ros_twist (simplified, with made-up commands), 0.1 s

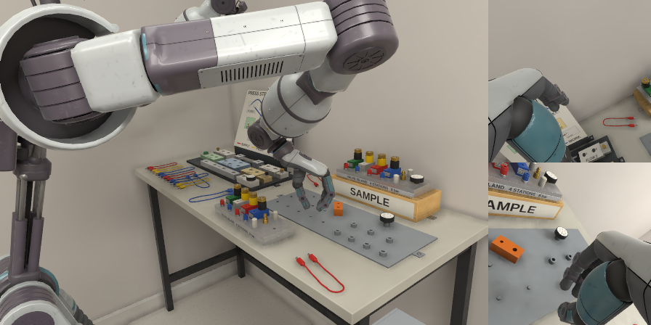R 619 -206 941, -1 -6 -100, 59 -81 4, 18, tips 21 39 153, 34 77 155, 9 77 155. L 752 160 1325, 0 0 -100, -100 0 0, 119, tips 22 14 152, 30 -130 154, 6 -130 154. Camera -126 -869 1372, 58 76 -29, 78 -62 -7

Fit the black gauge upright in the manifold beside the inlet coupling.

right_twist: {linear: {x: 0.199, y: -0.165, z: -0.007}, angular: {x: 0.08, y: 0.05, z: 0.33}}
right_gripper: {position: 0.018}
right_thumb: {thumb_x: 0.000, thumb_y: 0.000, thumb_z: 0.000}
right_index: {index_x: 0.000, index_y: 0.000, index_z: 0.000}
right_middle: {middle_x: 0.000, middle_y: 0.000, middle_z: 0.000}
left_twist: {linear: {x: 0.001, y: -0.002, z: 0.000}, angular: {x: 0.00, y: 0.00, z: 0.00}}
left_gripper: {position: 0.119}
left_thumb: {thumb_x: 0.000, thumb_y: 0.000, thumb_z: 0.000}
left_index: {index_x: 0.000, index_y: 0.000, index_z: 0.000}
left_middle: {middle_x: 0.000, middle_y: 0.000, middle_z: 0.000}
